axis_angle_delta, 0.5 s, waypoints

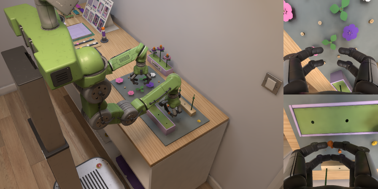R 547 -183 73, 7 0 -100, 4 100 0, 10, tips 18 -14 131, 18 12 130, -18 6 130, -18 -7 130. L 540 130 87, -1 0 -100, 85 -52 0, 34, tips 18 25 130, 18 -25 130, -18 -25 130, -18 25 131. Base. Camera -178 -898 1180, 42 59 -69, 82 -57 0

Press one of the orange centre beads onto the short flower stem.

right position: -3.8 0.1 -0.6; rotation: 0.00 0.00 -1.00 2.4; gripper: 0.0; thumb: 0.0 0.4 -0.1; index: 0.0 -0.6 -0.3; middle: 0.0 -0.5 -0.2; ring: 0.0 0.3 -0.2
left position: 0.0 -0.1 0.1; gripper: 3.4; thumb: 0.0 0.0 0.0; index: 0.0 0.0 0.0; middle: 0.0 0.0 0.0; ring: 0.0 0.0 0.0
base: 0.0 0.0 0.0
